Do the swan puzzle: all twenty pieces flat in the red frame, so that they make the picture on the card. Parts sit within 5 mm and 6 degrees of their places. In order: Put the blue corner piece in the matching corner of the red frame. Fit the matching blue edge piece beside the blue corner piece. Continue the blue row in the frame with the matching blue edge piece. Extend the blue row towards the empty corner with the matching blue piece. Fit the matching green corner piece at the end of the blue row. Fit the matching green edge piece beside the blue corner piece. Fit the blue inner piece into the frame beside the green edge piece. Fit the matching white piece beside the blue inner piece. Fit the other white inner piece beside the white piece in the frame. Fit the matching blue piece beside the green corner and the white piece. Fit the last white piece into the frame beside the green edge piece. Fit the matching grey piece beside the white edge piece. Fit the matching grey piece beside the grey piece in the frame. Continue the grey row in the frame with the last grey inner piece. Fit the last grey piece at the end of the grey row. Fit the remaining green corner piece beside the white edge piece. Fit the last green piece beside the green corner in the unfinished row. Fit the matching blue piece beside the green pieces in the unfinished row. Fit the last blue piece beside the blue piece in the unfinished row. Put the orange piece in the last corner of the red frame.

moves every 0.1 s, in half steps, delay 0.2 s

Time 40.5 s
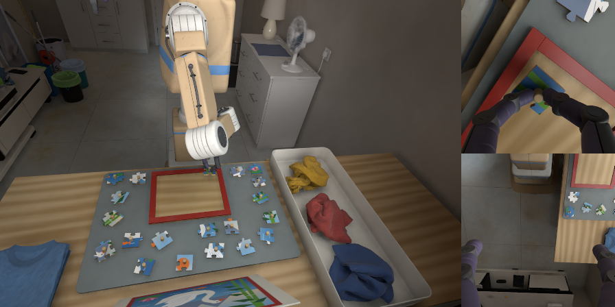C542 R405549467498600500519500402126t500426646i500574647e436489527 L498683424501600501578500438006t500512646i500489646e495600369

L506518508
L503522503
L501520501
L501514501
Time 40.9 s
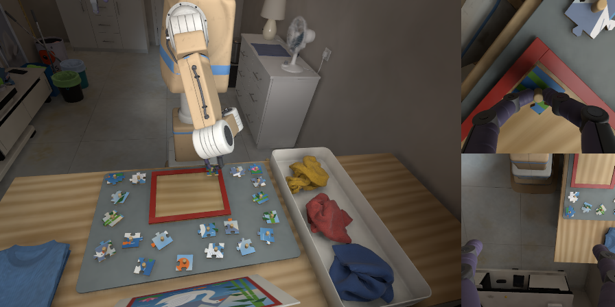C542 R405549467498600500519500402126t500426646i500574647e436489527 L500688426500600501583500444006t500512646i500489646e499601372

L501506501
hold
hold
hold
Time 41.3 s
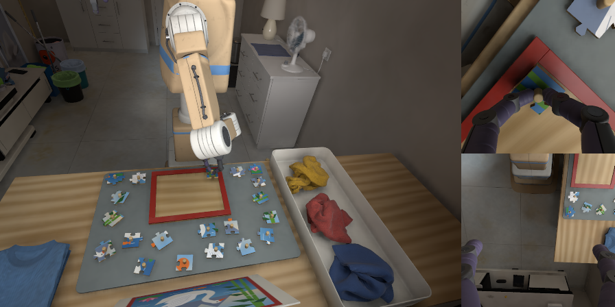C542 R405549467498600500519500402126t500426646i500574647e436489527 L500690426500600501583500444006t500512646i500489646e498601372

L501498501
L501502501
L501506501
L502508504
L502508504
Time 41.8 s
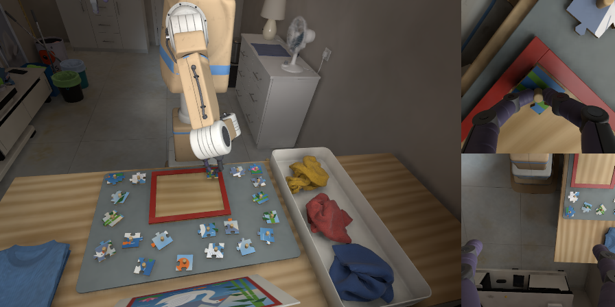C542 R405549467498600500519500402126t500426646i500574647e436489527 L500691426500600501583500444006t500512646i500489646e497601372

L501506501
L501504501
L501502501
hold
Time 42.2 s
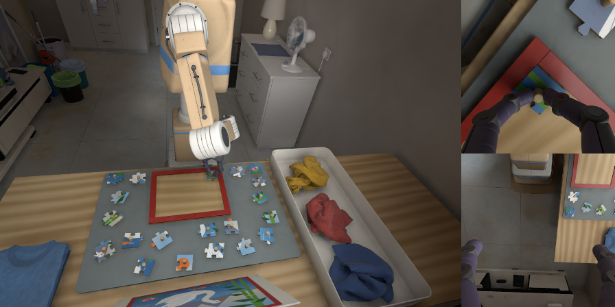C542 R405549467498600500519500402126t500426646i500574647e436489527 L500693426500600501583500444006t500512646i500489646e497602372

hold
Lt500494497i500509496
Lt500498499i500503499
Lt500501500i500499500
Lt500503500i500497500
Lt500505500i500495500
Lt500510500i500489500
Lt500508500i500491500
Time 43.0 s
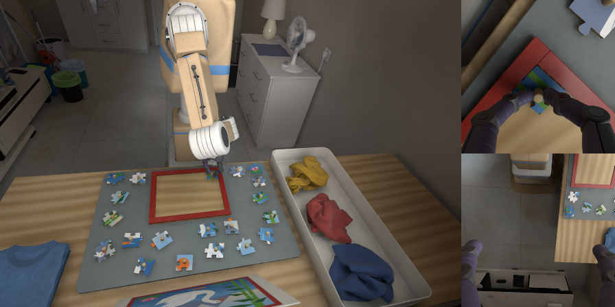C542 R405549467498600500519500402126t500426646i500574647e436489527 L500693426500600501583500444011t500515646i500487646e497602372

Li500494500
Li500498500
hold
hold
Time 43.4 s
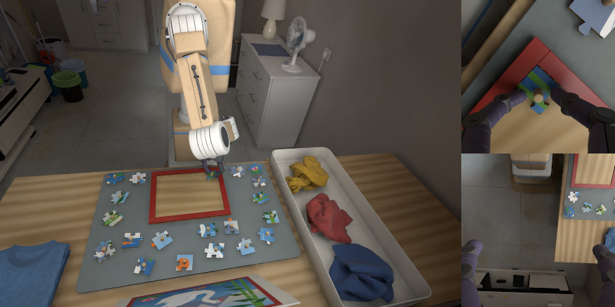C542 R405549467498600500519500402126t500426646i500574647e436489527 L500693426500600501583500444029t500523646i500478646e497602372

L500496503
L500492503
L500484503
L503478503
L503472503
L501470501
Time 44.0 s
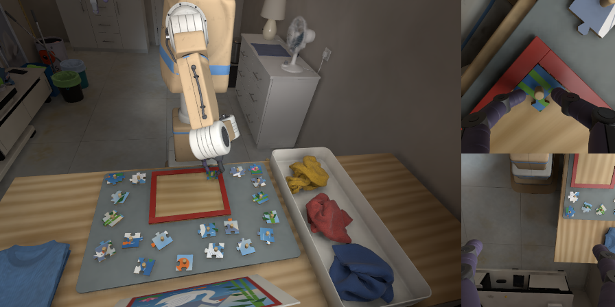C542 R405549467498600500519500402126t500426646i500574647e436489527 L500690426500600501583500444029t500523646i500478646e498601371

L501472501
L500480503
L502488504
hold
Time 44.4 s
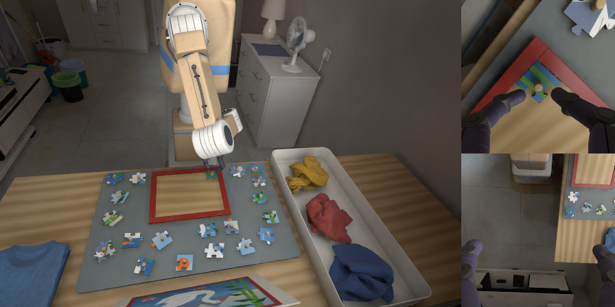C542 R405549467498600500519500402126t500426646i500574647e436489527 L500686426501600501583500444029t500523646i500478646e499600372

hold
hold
hold
L492496500
L482496500
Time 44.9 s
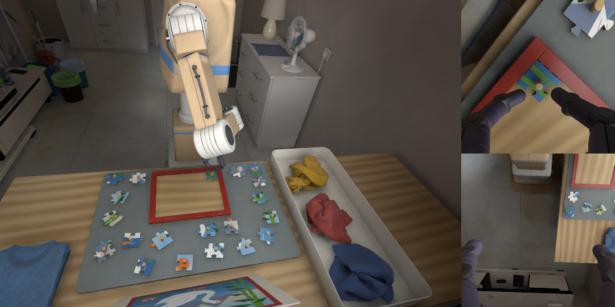C542 R405549467498600500519500402126t500426646i500574647e436489527 L500685426500600501583500444029t500523646i500478646e500601372

L464498498
L449498497500498500500
L435498498
L429498498
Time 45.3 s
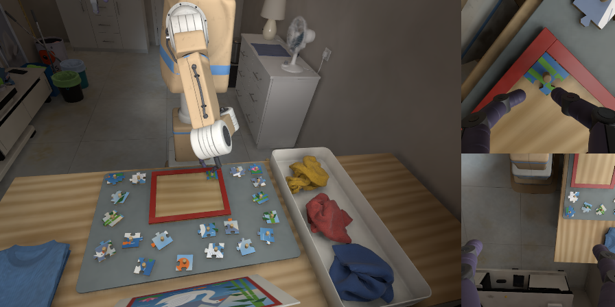C542 R405549467498600500519500402126t500426646i500574647e436489527 L493685425500600501583500445029t500523646i500478646e496600370

L438496498e454468464
L450492499
L457492500
L460494499e482504500
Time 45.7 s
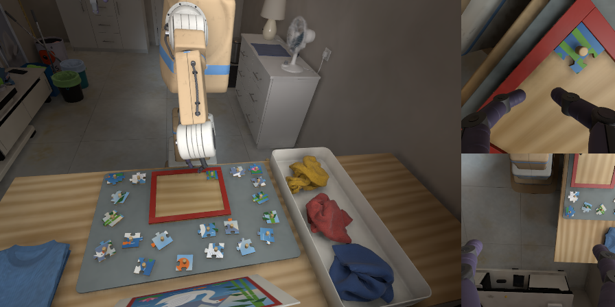C542 R405549467498600500519500402126t500426646i500574647e436489527 L478685424500600500583500445029t500523646i500478646e487596364

L457498494
L453500490e453526514
L444502490500498497500
L432502492
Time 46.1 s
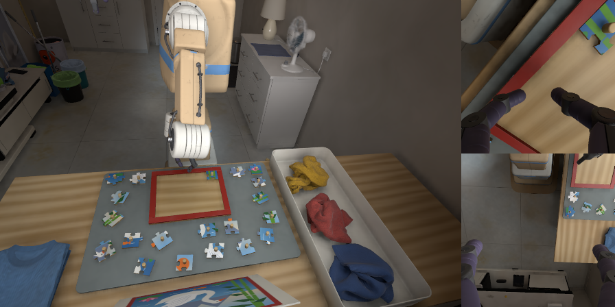C542 R405549467498600500519500402126t500426646i500574647e436489527 L470685423499600501583501445029t500523646i500478646e484597365

L429502493
L423500493e430508515
L422500494e423496509
L422498494e422486506
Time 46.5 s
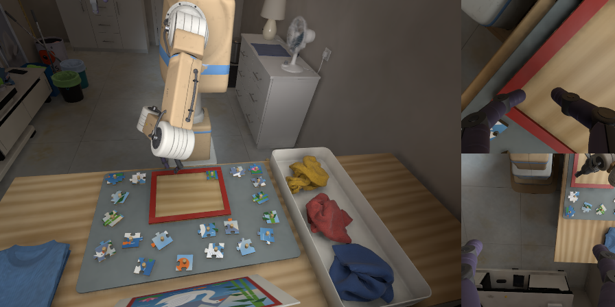C542 R405549467498600500519500402126t500426646i500574647e436489527 L453685421500600501584501446029t500523646i500478646e469602369

L422498494499498499500e427478504
L423496496e435478506
L422496494
L422496494e447480509
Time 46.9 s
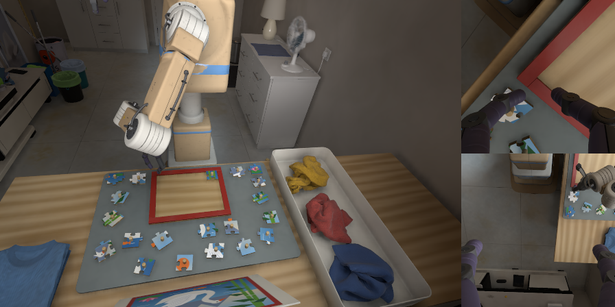C542 R405549467498600500519500402126t500426646i500574647e436489527 L436685419500600501584500446029t500523646i500478646e454598371

L422496494
L423496493
L423496493501498501500e458488516
L422496494
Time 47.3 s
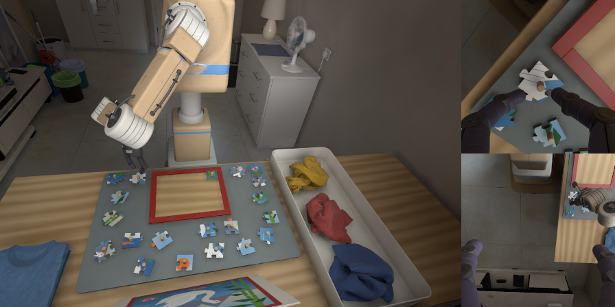C542 R405549467498600500519500402126t500426646i500574647e436489527 L421685418501600501584500446029t500523646i500478646e446596373

L427496494
L435496495
L452500497
L469506499
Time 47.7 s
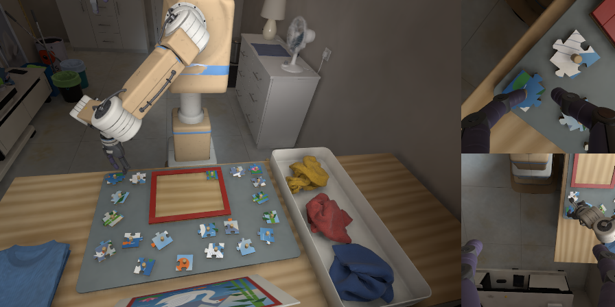C542 R405549467498600500519500402126t500426646i500574647e436489527 L403685416501600501585500447029t500523646i500478646e436593378

L484514499
L496520502
L501524501
L504524501
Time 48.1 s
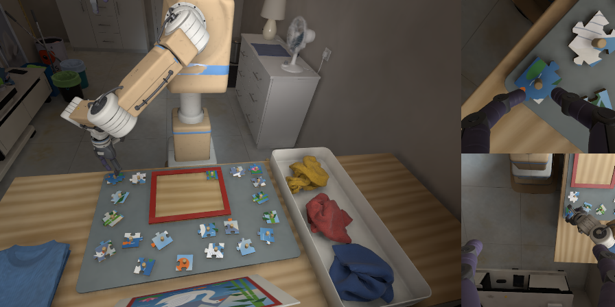C542 R405549467498600500519500402126t500426646i500574647e436489527 L399688415501600501585500447029t500523646i500478646e434594381

L503522503
L502514504
L502508504
hold
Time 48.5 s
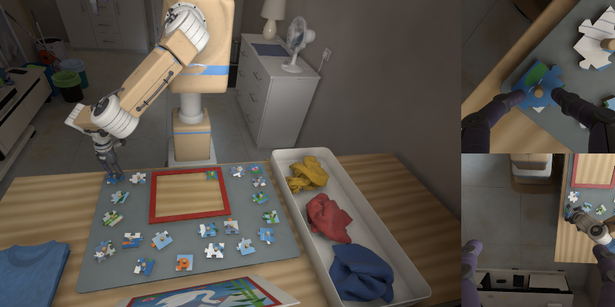C542 R405549467498600500519500402126t500426646i500574647e436489527 L399693415501600501585500447029t500523646i500478646e434596383

L501498501
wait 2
L503498500
L503500500t500499500i500501500
L504502501t500495500i500504500
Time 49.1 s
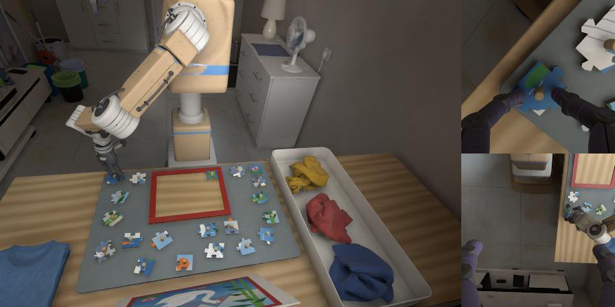C542 R405549467498600500519500402126t500426646i500574647e436489527 L399694415500600501585500447029t500523646i500478646e435596383

hold
Lt500496500i500504500
Lt500496500i500504500
Lt500496500i500504500
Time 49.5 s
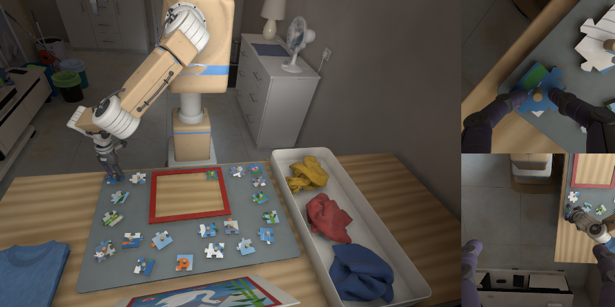C542 R405549467498600500519500402126t500426646i500574647e436489527 L399695415500600501585500447020t500518646i500482646e435597383

Lt500496500i500504500
Lt500496500i500504500
Lt500496500i500505500
Lt500496500i500499500
Lt500495500i500499500
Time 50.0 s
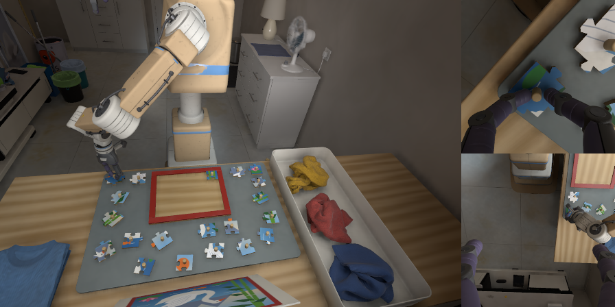C542 R405549467498600500519500402126t500426646i500574647e436489527 L399695415500600501585500447011t500513646i500486647e435597383

Lt500498499i500505498
Lt500496498i500512496
Lt500494497i500516494
L501490501t500493497
L501480501t500492497
L500468500
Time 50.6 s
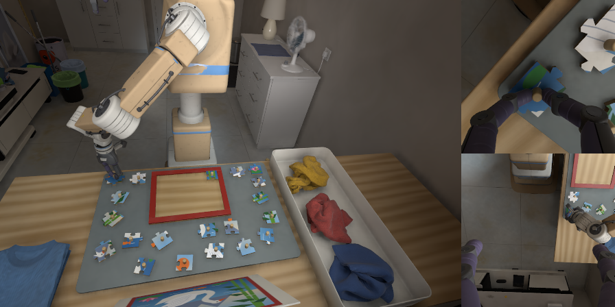C542 R405549467498600500519500402126t500426646i500574647e436489527 L399695415500600501585500447007t500511646i500488646e435597383

L501456501
L509456502
L516464503
L530476505
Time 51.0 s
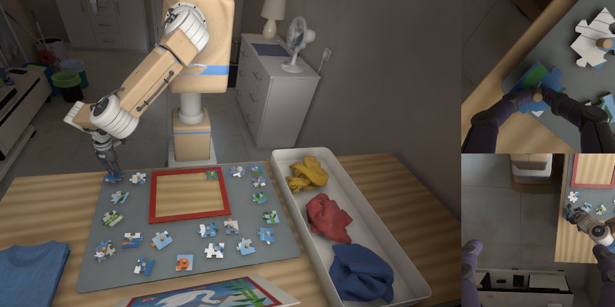C542 R405549467498600500519500402126t500426646i500574647e436489527 L399689415500600501585501447007t500511646i500488646e435595381

L548488506499500499500
L567494509
L577496510e527496476
L584498511
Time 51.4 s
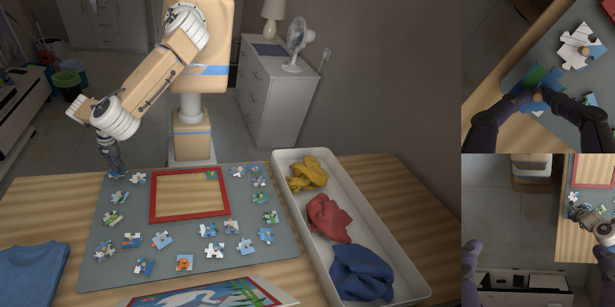C542 R405549467498600500519500402126t500426646i500574647e436489527 L407684416500600501585500447007t500511646i500488646e439594376

L584498511
L584498511501502499500
L584498511
L586498509
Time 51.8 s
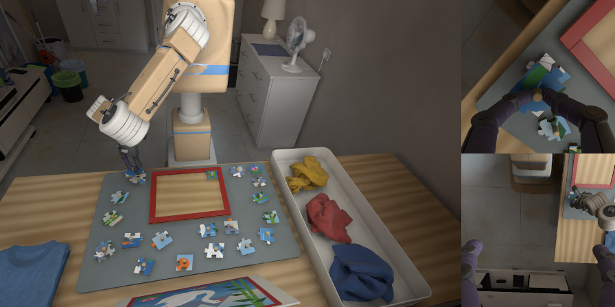C542 R405549467498600500519500402126t500426646i500574647e436489527 L424684417500600501585500447007t500511646i500488646e447594371

L584498508
L583498510500502500500
L586498509
L586496509e538504488
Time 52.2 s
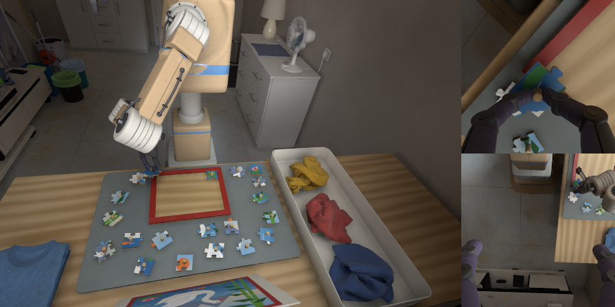C542 R405549467498600500519500402126t500426646i500574647e436489527 L439684419500600501584500446007t500511646i500488646e454596369

L583496510
L581498511500502500500
L584498511
L577498510
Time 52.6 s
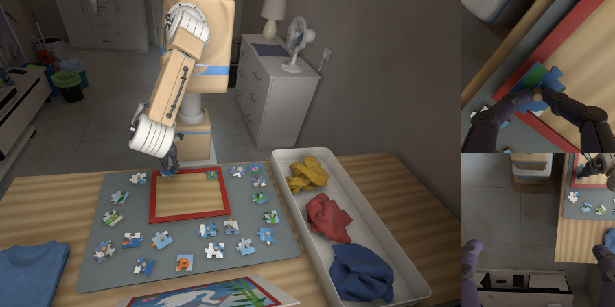C542 R405549467498600500519500402126t500426646i500574647e436489527 L459684420500600501584500445007t500511646i500488646e465597366

L561496509
L551496508
L547496507t500492496i500512495
L543496506e538498502
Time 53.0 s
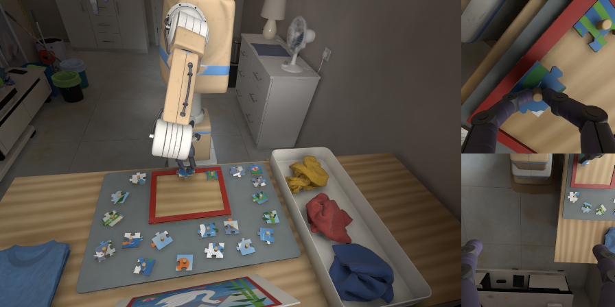C542 R405549467498600500519500402126t500426646i500574647e436489527 L474685422501600500583499445007t500511646i500488646e477595362

L543498503
L537500501500502503500
L524504500
L510508501
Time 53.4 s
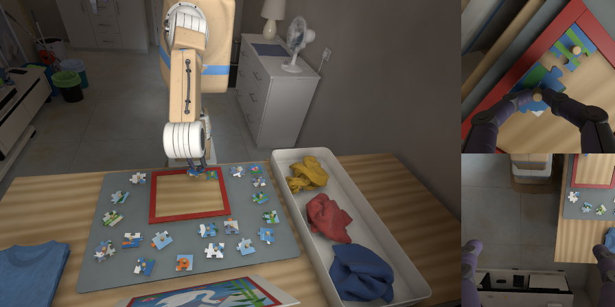C542 R405549467498600500519500402126t500426646i500574647e436489527 L485684423502600501583499445006t500511645i500488646e484596364

L504512501
L500512503
L500512503499500501500
L500510503
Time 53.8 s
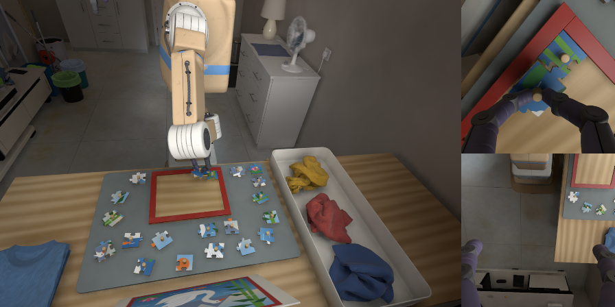C542 R405549467498600500519500402126t500426646i500574647e436489527 L487686423501600501583500444006t500511645i500488646e485597365

L501510501
L501508501
L501504501
hold
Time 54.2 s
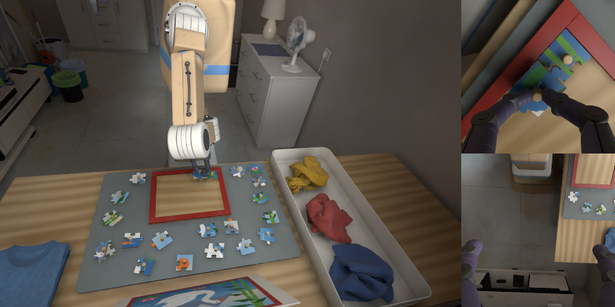C542 R405549467498600500519500402126t500426646i500574647e436489527 L487689423500600501583500444006t500511645i500488646e484598365

hold
L503500503
L503504503
L503504503
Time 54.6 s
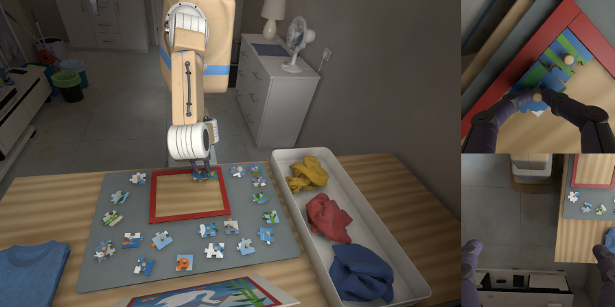C542 R405549467498600500519500402126t500426646i500574647e436489527 L487690423500600501583500444006t500511645i500488646e484598365

L503502503
hold
hold
hold
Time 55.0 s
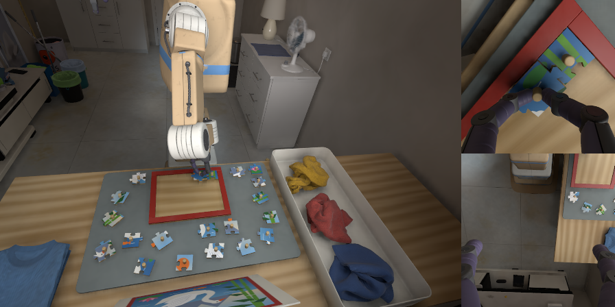C542 R405549467498600500519500402126t500426646i500574647e436489527 L487691423500600501583500444006t500511645i500488646e484598366

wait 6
L501498501
L501500501
L500502503
L502504504
L503504503
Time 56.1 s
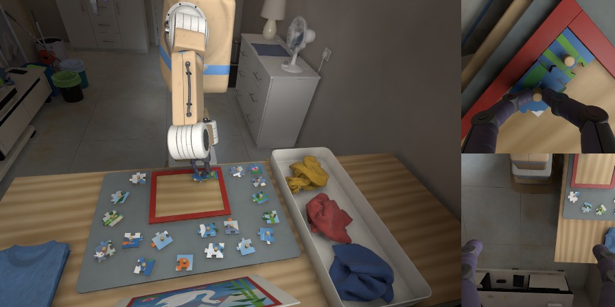C542 R405549467498600500519500402126t500426646i500574647e436489527 L487692422500600501583500444006t500511645i500488646e484598366

L503502503
L501502501
hold
hold
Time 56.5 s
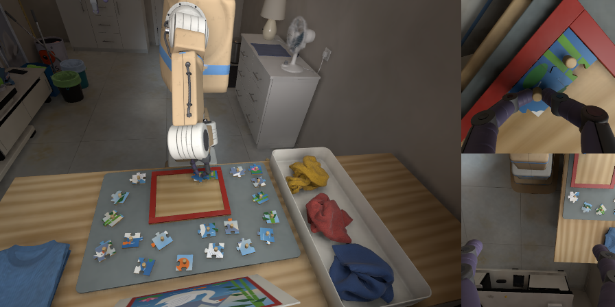C542 R405549467498600500519500402126t500426646i500574647e436489527 L487693423500600501583500444006t500511645i500488646e484599366

hold
Lt500496498i500506498
Lt500501500i500501500
Lt500502500i500498500
Lt500504500i500496500
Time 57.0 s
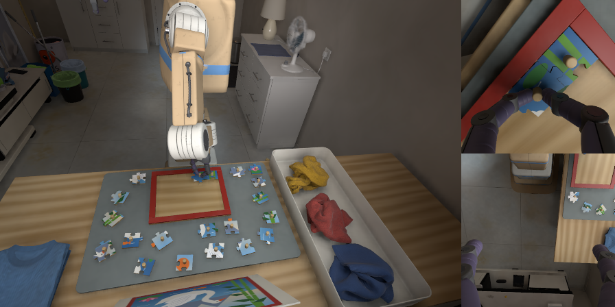C542 R405549467498600500519500402126t500426646i500574647e436489527 L487693422500600501583500444008t500512646i500488646e484598366

Lt500509500i500490500
Lt500509500
Li500494500
hold
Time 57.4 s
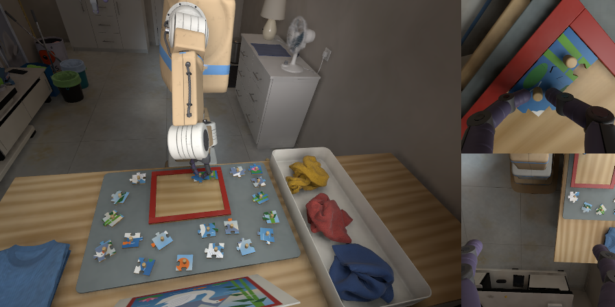C542 R405549467498600500519500402126t500426646i500574647e436489527 L487693422500600501583500444020t500519646i500482646e484598366

hold
L500496503
L501490501
L501480501
L503474503
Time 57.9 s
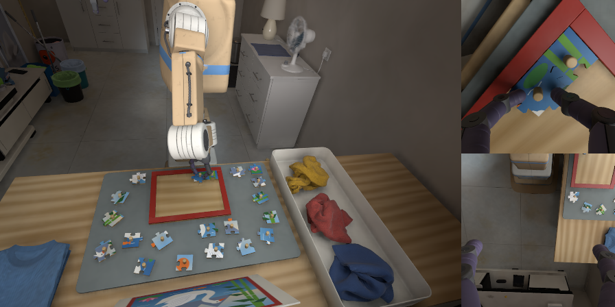C542 R405549467498600500519500402126t500426646i500574647e436489527 L487692422500600501583500444028t500523646i500478646e484598366

L503470503
L501472501
L500476503
L500484503
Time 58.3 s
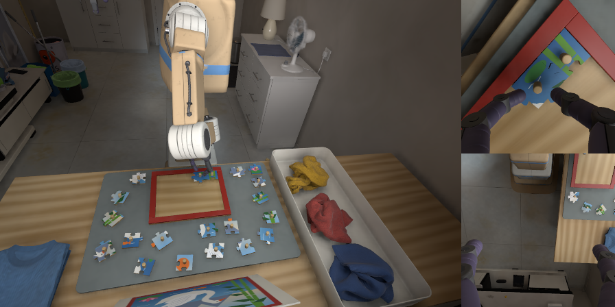C542 R405549467498600500519500402126t500426646i500574647e436489527 L487687422501600501583500444028t500523646i500478646e485597365

hold
hold
hold
hold
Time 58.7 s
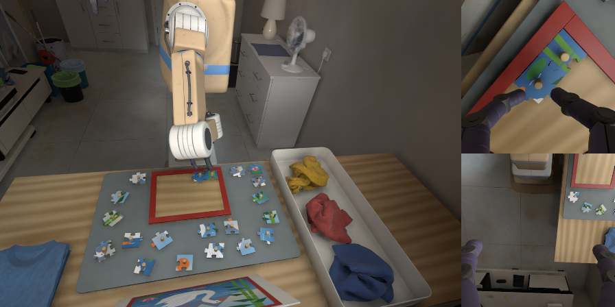C542 R405549467498600500519500402126t500426646i500574647e436489527 L487685422501600501583500444028t500523646i500478646e486597365

L500496500500504500500
L497496495500508500500
L492496488500518500500
L486496482500526500500e479472479
L482496476500532500500
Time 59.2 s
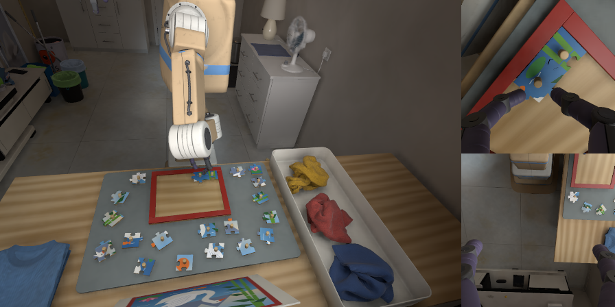C542 R405549467498600500519500402126t500426646i500574647e436489527 L486685422501600501581500442028t500523646i500478646e485596364

L481498473500538500500
L483496471500540500500
L483496471500540500500
L480496471500538500500
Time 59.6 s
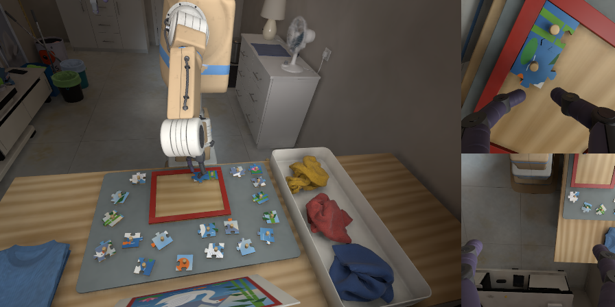C542 R405549467498600500519500402126t500426646i500574647e436489527 L482685415500600500563500423028t500523646i500478646e481588359

L479496470500540500500
L481498470499540499500
L481498470499540499500
L480498469500540500500
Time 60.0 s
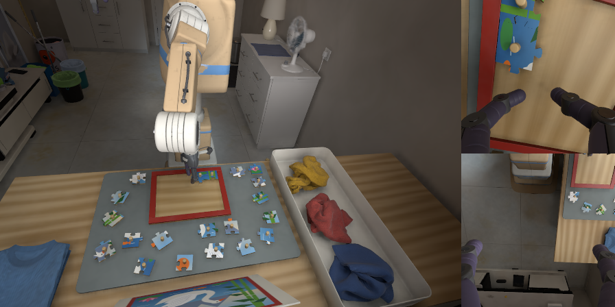C542 R405549467498600500519500402126t500426646i500574647e436489527 L478685409500600500539500408028t500523646i500478646e479582355

L480498469500538500500
L479498470500538500500
L479498470500540500500
L480498471499540499500
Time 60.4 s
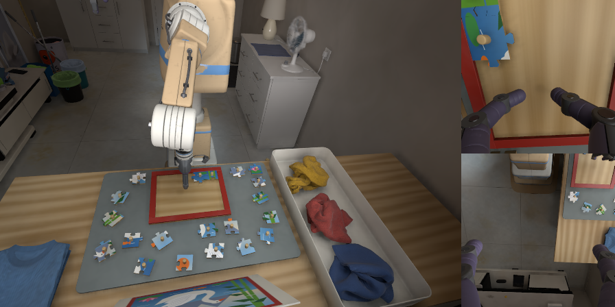C542 R405549467498600500519500402126t500426646i500574647e436489527 L473685402500600500511500401028t500523646i500478646e478577353

L480498469499540499500
L479496470500540500500
L479496470500540500500
L480498469500540500500
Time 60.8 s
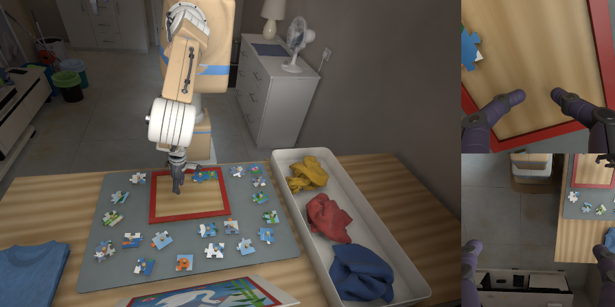C542 R405549467498600500519500402126t500426646i500574647e436489527 L469685395501600500482500402028t500523646i500478646e478574352

L479498470500538500500
L479496470500540500500
L479496470500540500500
L479496470499540501500e491488498
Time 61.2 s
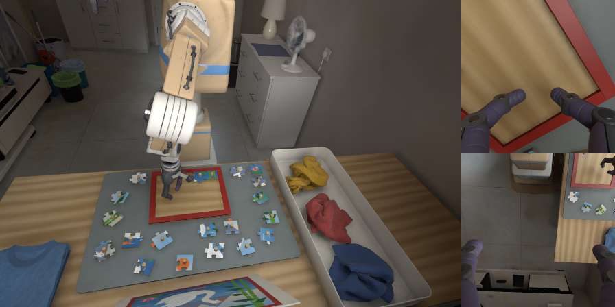C542 R405549467498600500519500402126t500426646i500574647e436489527 L464685388501600500455501411028t500523646i500478646e478571351

L480496471499538501500
L479496470500538500500
L481498470499540499500
L479498470499540499500
